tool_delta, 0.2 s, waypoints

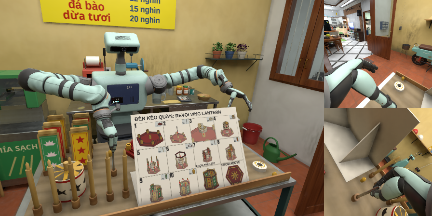R -173 382 621, 0 100 0, 54 0 -84, 0, tips 13 32 105, 13 48 105, 5 37 55. L 380 285 858, -9 71 -70, -99 0 12, 81, tips 13 10 103, 18 -89 104, 3 -90 105. Base. Camera 510, 1 33 94, 100 -3 0

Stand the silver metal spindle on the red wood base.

R500500494500500500501t501508497i501492497m500500498 B500500500
